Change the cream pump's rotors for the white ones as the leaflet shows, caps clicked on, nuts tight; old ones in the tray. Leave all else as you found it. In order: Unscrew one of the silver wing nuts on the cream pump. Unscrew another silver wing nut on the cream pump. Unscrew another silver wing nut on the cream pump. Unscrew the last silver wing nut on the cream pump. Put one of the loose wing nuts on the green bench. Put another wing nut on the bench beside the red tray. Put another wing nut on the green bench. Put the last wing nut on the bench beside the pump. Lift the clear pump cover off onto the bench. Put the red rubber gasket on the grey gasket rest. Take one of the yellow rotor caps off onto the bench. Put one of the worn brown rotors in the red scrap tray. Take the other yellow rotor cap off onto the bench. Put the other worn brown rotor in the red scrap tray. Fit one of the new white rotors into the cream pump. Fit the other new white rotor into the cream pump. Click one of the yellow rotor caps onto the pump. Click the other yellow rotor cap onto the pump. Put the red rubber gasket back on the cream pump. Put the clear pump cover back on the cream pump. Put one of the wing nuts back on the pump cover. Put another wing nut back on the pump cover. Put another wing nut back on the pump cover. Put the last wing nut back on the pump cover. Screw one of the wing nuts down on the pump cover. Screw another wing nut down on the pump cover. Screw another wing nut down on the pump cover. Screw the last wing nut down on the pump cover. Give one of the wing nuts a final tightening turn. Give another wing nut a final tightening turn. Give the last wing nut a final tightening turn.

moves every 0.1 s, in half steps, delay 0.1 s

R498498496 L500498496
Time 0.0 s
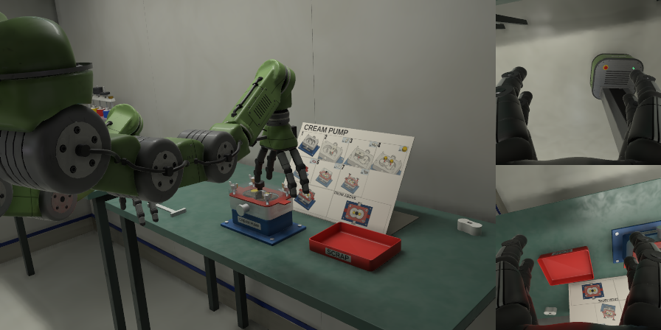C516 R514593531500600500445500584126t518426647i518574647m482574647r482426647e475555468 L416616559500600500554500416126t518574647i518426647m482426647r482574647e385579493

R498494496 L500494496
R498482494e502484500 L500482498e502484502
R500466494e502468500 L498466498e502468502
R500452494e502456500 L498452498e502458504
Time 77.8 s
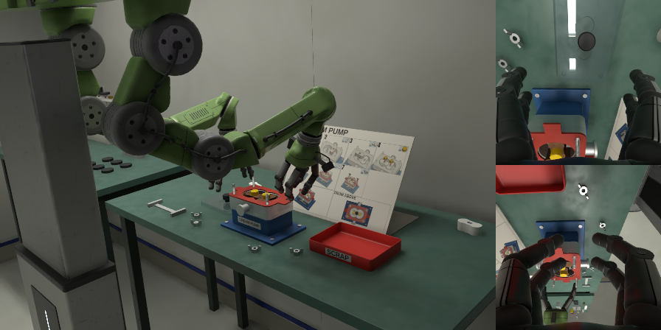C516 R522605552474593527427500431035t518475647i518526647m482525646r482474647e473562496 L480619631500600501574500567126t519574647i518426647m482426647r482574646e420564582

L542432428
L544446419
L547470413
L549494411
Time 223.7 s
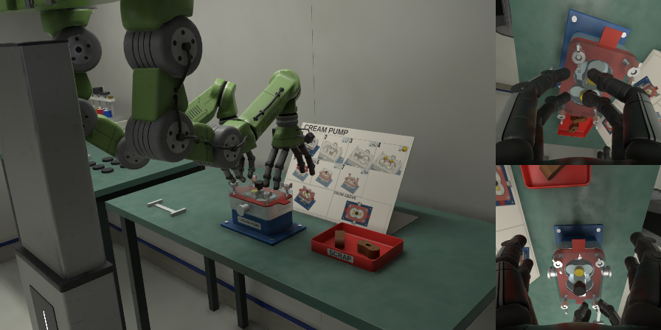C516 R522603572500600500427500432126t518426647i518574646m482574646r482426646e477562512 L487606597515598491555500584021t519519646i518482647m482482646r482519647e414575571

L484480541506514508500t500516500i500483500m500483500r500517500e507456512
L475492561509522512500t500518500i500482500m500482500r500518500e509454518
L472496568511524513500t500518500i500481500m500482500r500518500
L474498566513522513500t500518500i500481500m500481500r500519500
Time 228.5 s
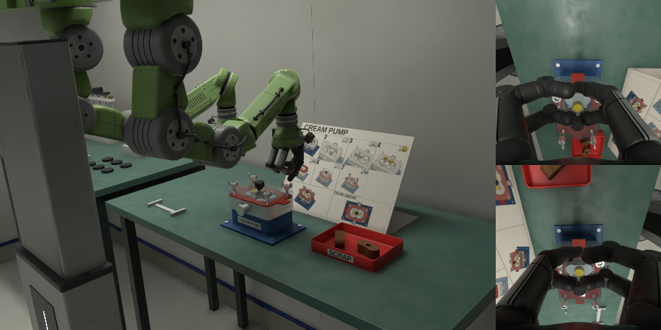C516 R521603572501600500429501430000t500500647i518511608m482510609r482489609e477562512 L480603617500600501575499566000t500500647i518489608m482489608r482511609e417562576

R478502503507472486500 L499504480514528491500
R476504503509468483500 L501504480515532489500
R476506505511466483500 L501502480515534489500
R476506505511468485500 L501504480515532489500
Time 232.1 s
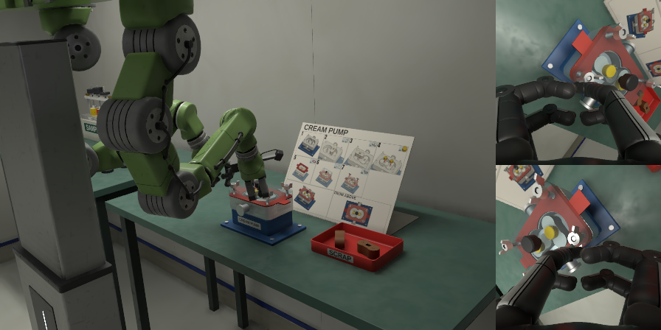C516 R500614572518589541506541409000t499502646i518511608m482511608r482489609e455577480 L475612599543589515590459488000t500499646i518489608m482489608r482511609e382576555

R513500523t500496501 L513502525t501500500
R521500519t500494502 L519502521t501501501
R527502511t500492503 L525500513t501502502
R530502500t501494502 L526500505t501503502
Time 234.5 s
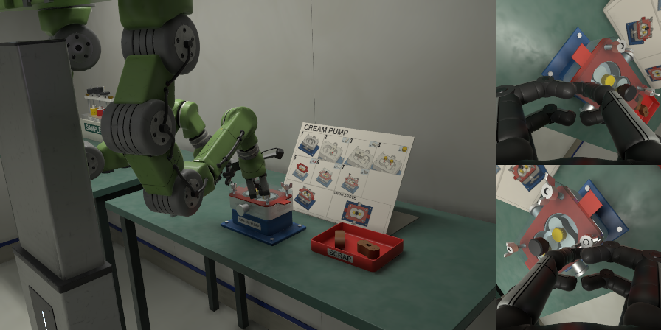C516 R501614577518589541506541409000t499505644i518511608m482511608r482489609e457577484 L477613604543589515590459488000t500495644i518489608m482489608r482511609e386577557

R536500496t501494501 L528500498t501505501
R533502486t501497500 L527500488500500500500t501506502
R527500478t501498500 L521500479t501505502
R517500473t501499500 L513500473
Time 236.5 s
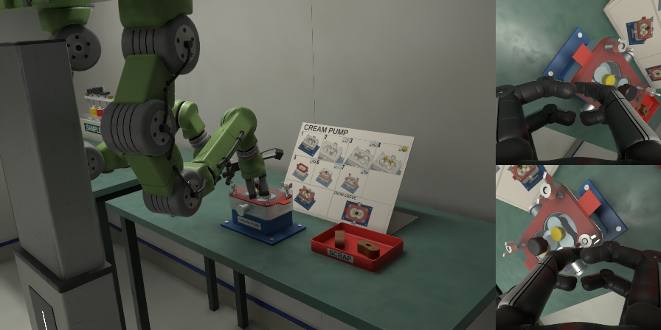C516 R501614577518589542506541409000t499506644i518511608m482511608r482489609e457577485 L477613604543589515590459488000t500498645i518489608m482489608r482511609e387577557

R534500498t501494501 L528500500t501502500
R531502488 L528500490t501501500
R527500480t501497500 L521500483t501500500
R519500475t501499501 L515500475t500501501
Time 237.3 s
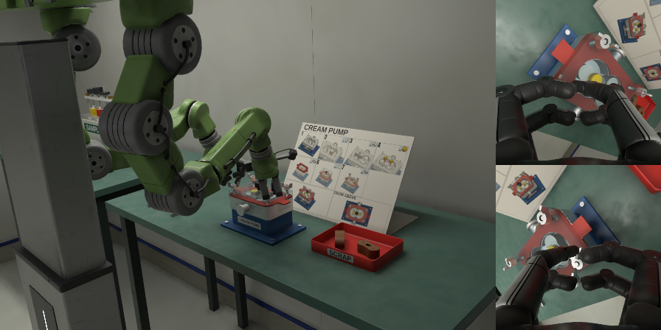C516 R509614573518589542506541409002t501493648i518511608m482511608r482489609e456577484 L484613600543589515590459488000t503498645i518489608m482489608r482511609e389577559

R477500483t500505498 L477504475t497500500
R471500490t499506498 L471502484t497500500
R472500496t499506498 L473500491t497498499
R480500499t499506498 L482500497t498496498
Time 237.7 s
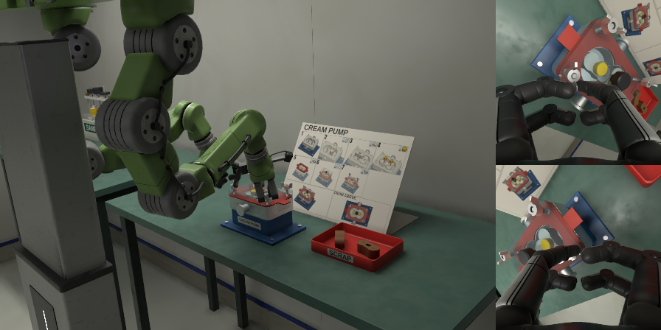C516 R505614569518589542505541409000t502497647i518511608m482511608r482489609e453577479 L480613596543589515590459488000t500504648i518489608m482489608r482511609e383577557

R490498501t498506497 Lt499495498
Rt498505498 Lt500492497
Rt498503498 Lt500497499
Rt499503499 Lt501494497
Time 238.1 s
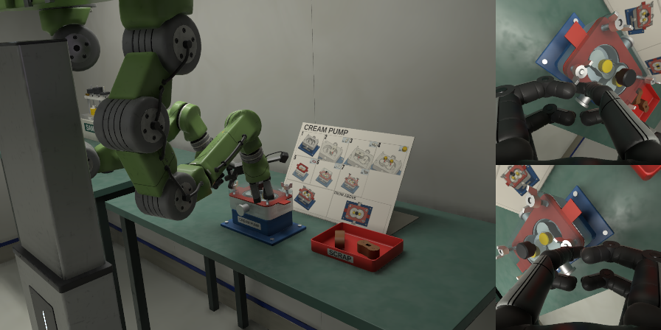C516 R503614569518589541506541409000t500505644i518511608m482511608r482489609e453577479 L478613595543589515590459488000t499498646i518489608m482489608r482511609e383577556

R494500502t499501499 L494500502t501501500
R484500509 L486500507t501502500
R479498515t500496501 L481500515
R479498521t500494502 L483500523t501504501
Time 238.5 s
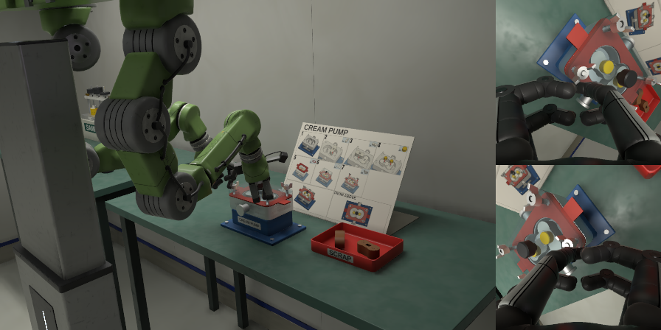C516 R502614570518589542505541409000t500507643i518511608m482511608r482489609e453577479 L477613596543589515590459488000t500499646i518489608m482489608r482511609e382577556

R487500525t500497501 L489502525
R497500526t500497501 L500500528t501501500
R505500524t500492503 L508500530t501501500
R515500521t499491504 L516500527
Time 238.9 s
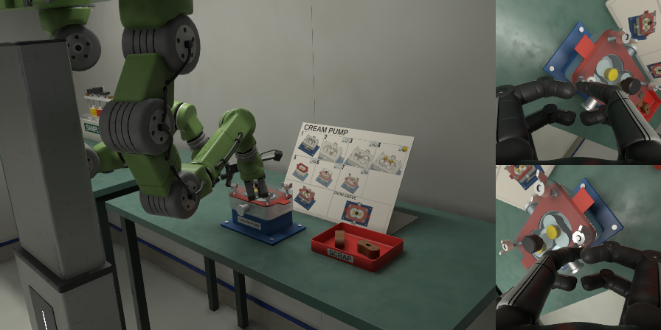C516 R500614575518589542506541409000t500507643i518511608m482511608r482489609e456577483 L475613601543589515590459488000t500503646i518489608m482489608r482511609e384577556

R523500517t500490503 L521500519t501500500
R529500508t500492502 L527500511t500502502
R530500498t501494502 L528500502
R530500490t500495502 L526500493t500502502
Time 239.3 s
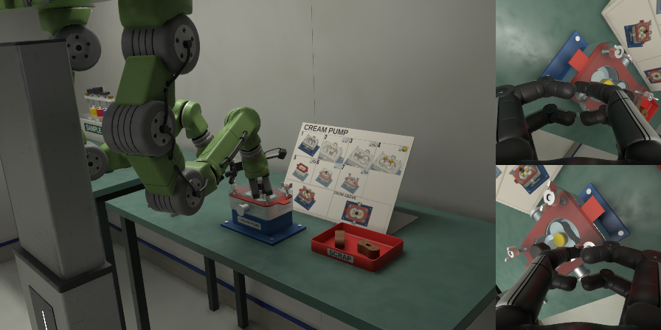C516 R503614578518589541506541409000t500498646i518511608m482511608r482489609e457578486 L479613605543589515590459488000t501501645i518489608m482489608r482511609e388577558

R525500485t500496502 L521500483t500499500
R517500477t501498500 L515500475
R509500473t501502499 L504498472t499499500
R498498472t501505498 L496498468
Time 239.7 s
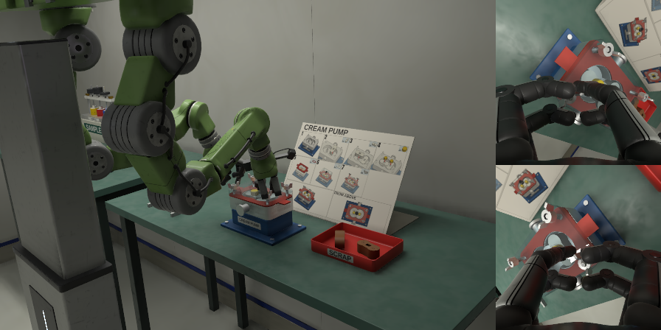C516 R509615575518589542506541409007t500489649i518511608m482511608r482489609e457577485 L484614602542589515590459488000t501499646i518489608m482489608r482511609e390577559

R495488478t500507498 L495488474
R497468490t499506499 L497470488t498500500e502486500
R511462513t499506499 L513460513t498499499
R533470548t499505499 L535470546
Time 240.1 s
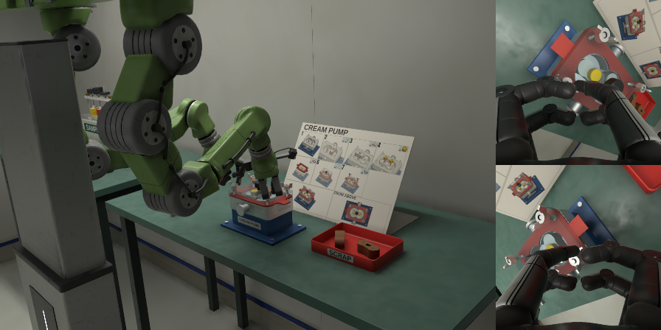C516 R509611572518589542506541409000t501496647i518511608m482511608r482489609e457576486 L484610599543589515590459488000t500500647i518489608m482489608r482511609e391575560

R544490564 L545488562
R537508556 L537508554t501500500
R522520533 L522520533
R507524512 L507524512
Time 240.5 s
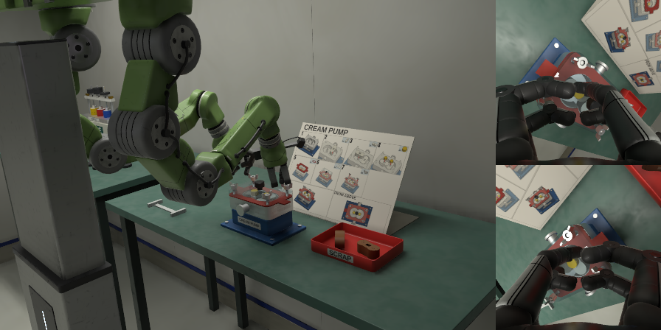C516 R517609582518589541506541409000t500500646i518511608m482511608r482489609e464576496 L492608609542589515590459488000t500500646i518489608m482489608r482511609e400575565

R492518500 L494520500
R482510505 L484508505
R481502515 L483502515
R489500525 L489500525
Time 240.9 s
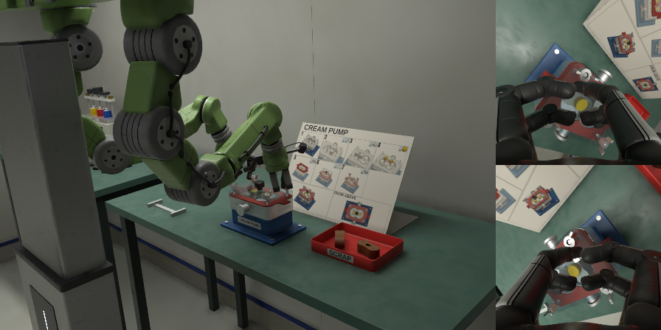C516 R516613585518589541506541409000t500500646i518511608m482511608r482489609e464577497 L491612612543589515590459488000t500500647i518489608m482489608r482511609e400576565

R498500528 L500500528
R505500526 L510500528
R513500519t500498501 L515500523
R521500515 L519500519
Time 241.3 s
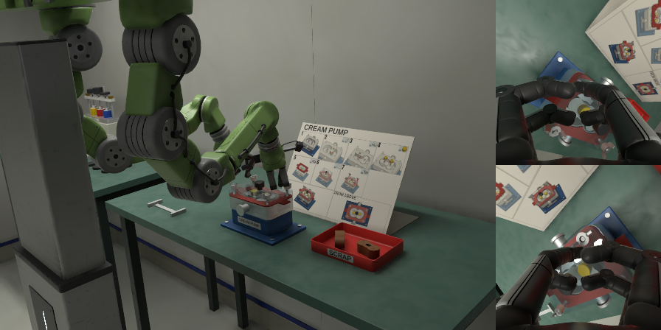C516 R516613590518589541506541409000t500503645i518511608m482511608r482489609e466577500 L491612617543589515590459488000t500499646i518489608m482489608r482511609e402575567

R525500509t500497502 L523500511
R530498500t501497502 L526498503t500502502
R530498492 L526500493t500503502
R527498484 L521500483
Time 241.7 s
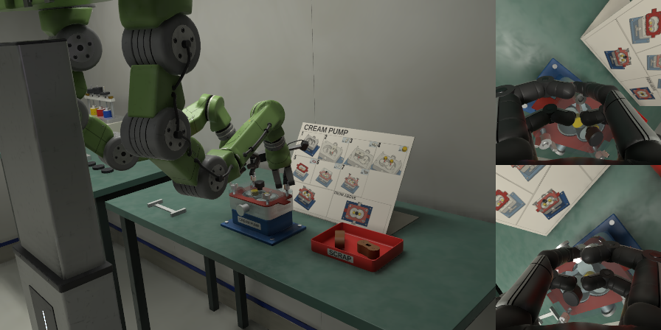C516 R521613592518589541506541409000t500499647i518511608m482511608r482489609e469576504 L496612620543589515590459488000t500498646i518489608m482489608r482511609e407575570

R519500477 L515498475t500504501
R510500471 L506498472
R502498470t501503499 L500498468
R494498472t500504498 L492498468t499504501
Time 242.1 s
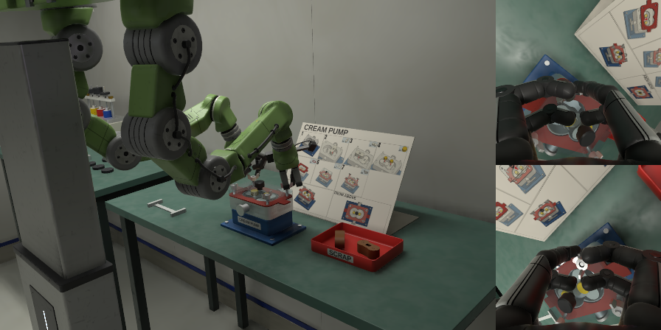C516 R525614589518589542506541409000t500496649i518511608m482511608r482489609e469576502 L499613616542589515590459488000t501499647i518489608m482489608r482511609e407575569

R487498475t500505498 L484498471
R479498479t500506498 L479500477t498500500
R473498487t500506497 L475498483
R470500496t499506497 L473498491
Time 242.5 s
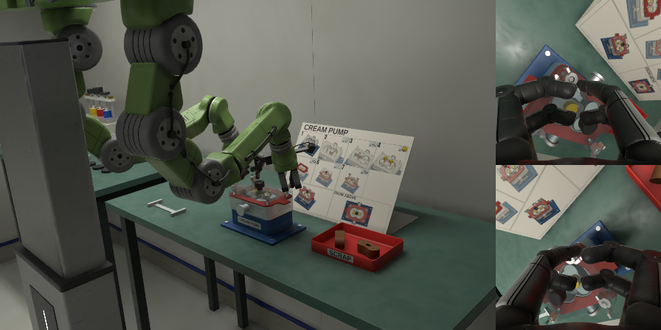C516 R522613584518589542506541409000t501498648i518511608m482511608r482489609e465577497 L496613611543589515590459488000t500505649i518489608m482489608r482511609e402576566

R470500504 L472498504t499495498
R471498512 L475500513t499494497
R475498519 L479500519
R483500525t499498500 L487500525
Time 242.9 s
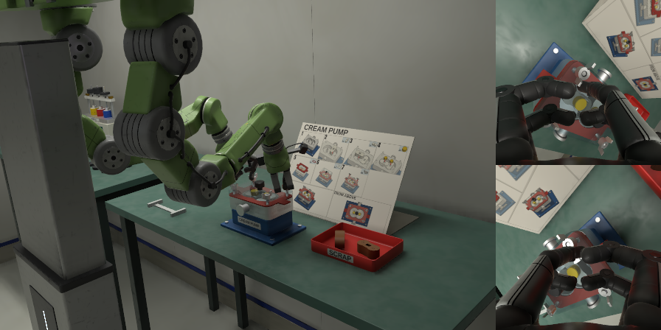C516 R516613585518589542505541409000t501505645i518511608m482511608r482489609e464577497 L492613611543589515590459488000t499505648i518489608m482489608r482511609e400576565

R493502526t499496501 L496500528t501493497
R501500526 L504500530
R511500523 L512500527t501495498
R519500519t499495503 L519498523
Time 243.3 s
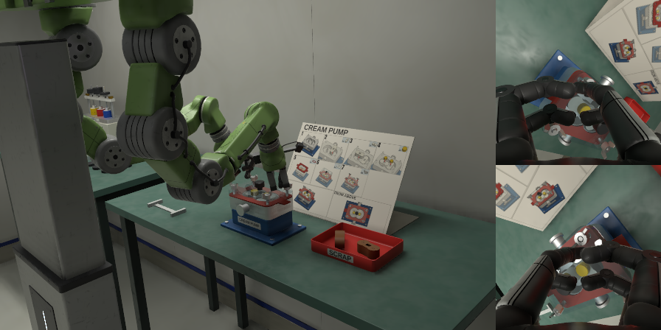C516 R515614589518589541506541409000t500505644i518511608m482511608r482489609e466577500 L491613616543589515590459488000t499497645i518489608m482489608r482511609e401576566

R527500511t499494503 L523498515t501499499
R530498502t500494503 L526500505t501502501
R530498492t501499500 L526500495t500505502
R527498484 L521500485t500506503
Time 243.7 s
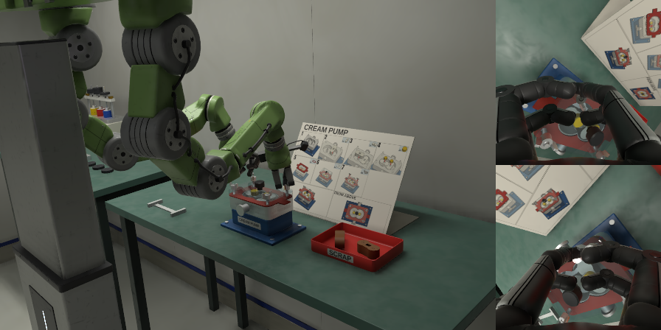C516 R520614592518589541506541409000t499498647i518511608m482511608r482489609e469576503 L496613620543589515590459488000t501493643i518489608m482489608r482511609e407575570

R521498479t501499500 L515498477t500506503
R513498473t501500500 L509498473t500506503
R507498476 L505498476t499507503
Lt498506502
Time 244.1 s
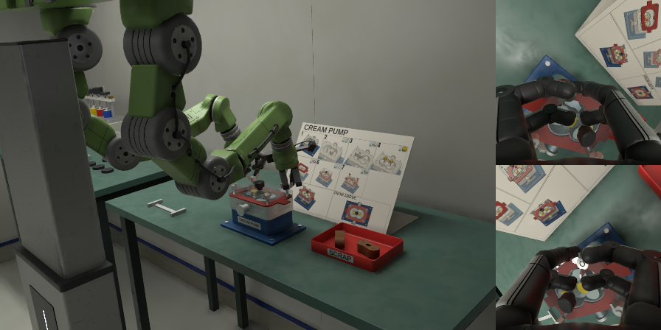C516 R524614589518589542506541409000t500495648i518511608m482511608r482489609e469576502 L499613617543589515590459488000t502497645i518489608m482489608r482511609e407575569

Rt501503499 L499500490t498505502
Rt501504499
Rt501505498 Lt498503501
Rt500506498
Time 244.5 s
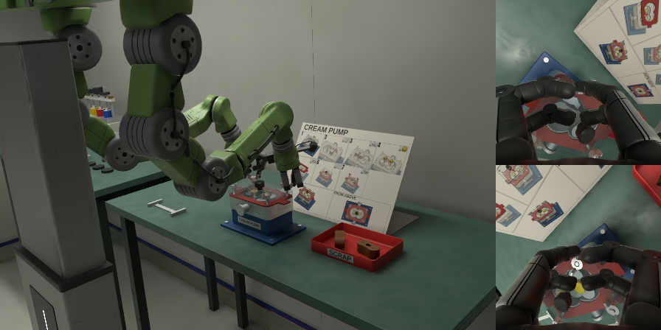C516 R525614588518589542506541409000t501496648i518511608m482511608r482489609e469576501 L499613615543589515590459488000t501502648i518489608m482489608r482511609e407575569

R495500488t500506498 L495498486
R491498478t500506498 L491500476t499502500
R483498475t500506498 L484500473t499501500
R477498479t499505497 L479500475t499500499
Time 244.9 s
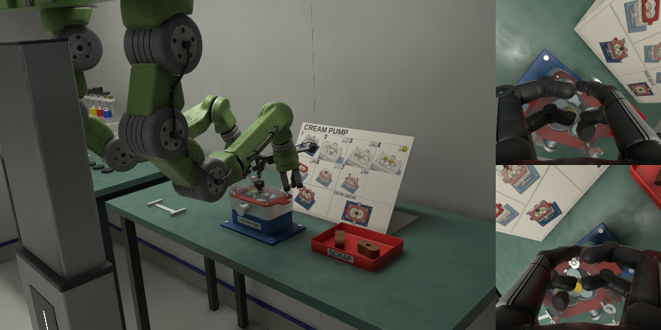C516 R524614586518589541506541409000t501499648i518511608m482511608r482489609e468577500 L499613613543589515590459488000t500504648i518489608m482489608r482511609e405575568

R473498489 L475498483t499498498
R470500498 L472500494t499496498
R470500506t499502499 L472500506t500494497
R473500514t499501500 L477500513
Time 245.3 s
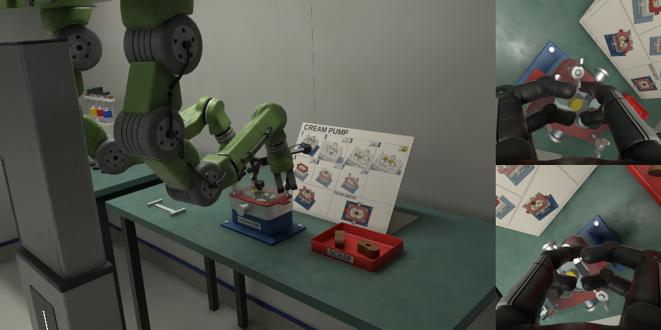C516 R519614583518589542505541409000t501503645i518511608m482511608r482489609e465577496 L494613610543589515590459488001t499506648i518489608m482489608r482511609e401576565

R477500519t499500500 L483500519t501495498
R485500523t499500500 L487498525
R493500526t499498500 L496498530t501498499
R503500526t499498501 L504498532
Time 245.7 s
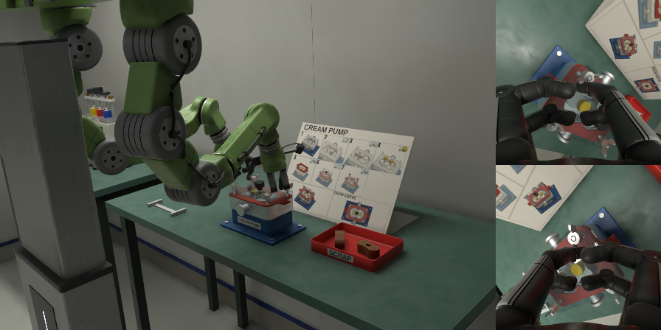C516 R515614587518589541505541409000t500507644i518511608m482511608r482489609e465577497 L491613613543589515590459488000t500503647i518489608m482489608r482511609e400576565

R513500523t499496502 L512498529t501499499
R519500519t500493503 L519498523t500499499
R525500511t501492502 L525500515
R532498502t501492502 L528500504t500500501
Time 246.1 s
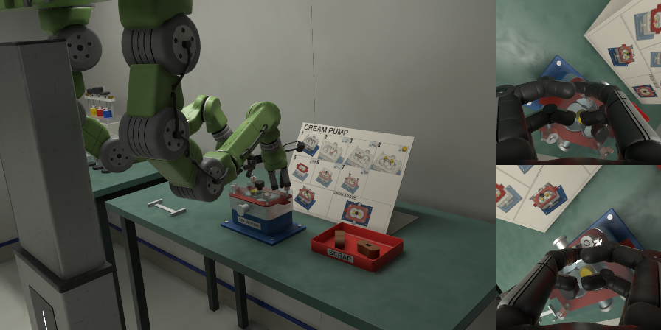C516 R517614591518589541506541409000t499507644i518511608m482511608r482489609e467577502 L493613619543589515590459488000t501499645i518489608m482489608r482511609e403576568

R534500492t501495501 L526500495t500502502
R529498484 L523500485t500503502
R521498477 L515500477t501503501
R513498473t501498500 L508498471
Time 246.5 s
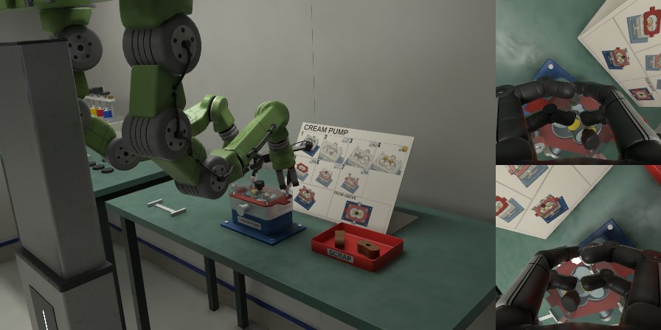C516 R523614591518589541506541409000t500496647i518511608m482511608r482489609e469576503 L498613619542589515590459488000t501497645i518489608m482489608r482511609e407575570

R504498472t501503499 L500498470t500501500
R494498472t501505499 L492498468
R487498475t501508498 L486498469t498500500
R481498477t500507498 L478500471t498500500
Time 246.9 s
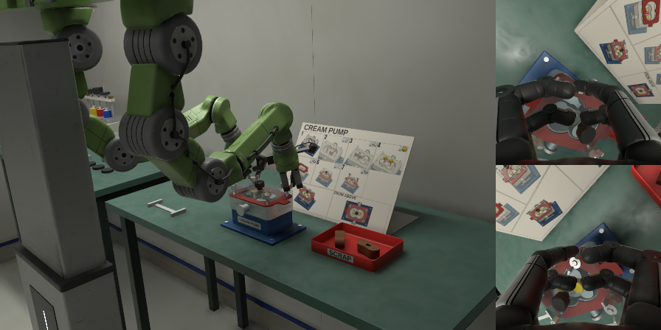C516 R524614586518589542506541409001t501494648i518511608m482511608r482489609e468577500 L499613614543589515590459488000t502501646i518489608m482489608r482511609e406575568

R475498485t500507498 L473500481t498499499
R470498494t499503499 L469500490t498499499
R468498504t499504498 L472498502t499497498
R471500512 L475498511t499495498
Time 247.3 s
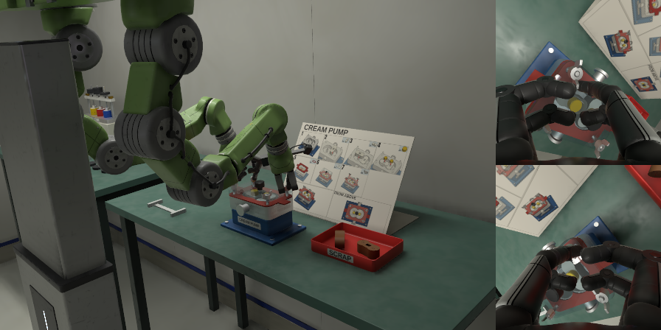C516 R520614583518589542505541409000t502500647i518511608m482511608r482489609e465577496 L495613610543589515590459488000t500505648i518489608m482489608r482511609e401576565

R477500519t498502499 L479500519t500493498
R483500525 L485500523t500492497
R491500527t498498501 L495500526
R499500526 L504500530
